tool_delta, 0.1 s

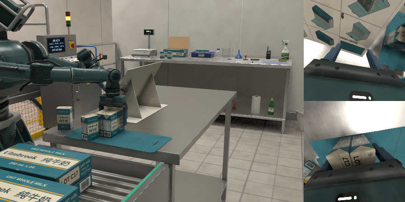R -174 422 1406, 0 100 0, 93 0 -38, 104. L -230 313 1672, 61 77 -19, -30 0 -95, 78. Base. Camera 471, 0 23 97, 100 0 0

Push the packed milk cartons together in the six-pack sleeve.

R500500504500500500506 L500500500500500500500 B500500500
